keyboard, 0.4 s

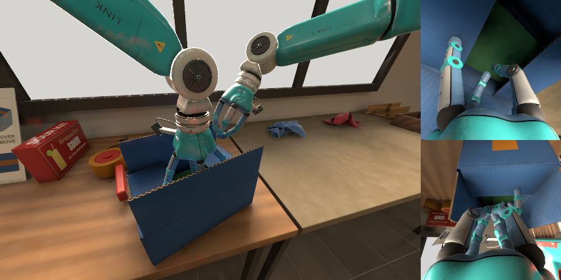R 26 172 331, -46 84 -28, -15 -39 -91, 0, tips 0 -5 123, 5 0 123, 0 5 123, -5 0 123. L -32 234 235, 0 100 0, -37 0 93, 7, tips 0 10 123, 68 0 126, 0 -11 123, -72 0 122. Base. Head -16 30. Camera 346, 0 50 87, 100 0 0

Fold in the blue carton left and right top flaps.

R> a6 r29 w16 i1 l7 L> x1
